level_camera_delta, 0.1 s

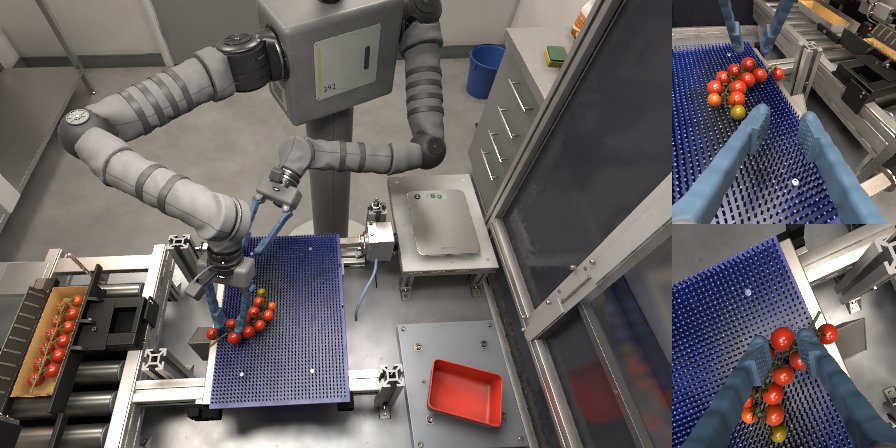R -219 802 318, -8 91 -40, -98 0 21, 26. L -193 794 503, -42 36 -83, -89 0 45, 28. Camera 1033, 0 82 58, 100 0 0

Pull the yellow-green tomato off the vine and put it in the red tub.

R497501499502497497508 L500500500500500500500
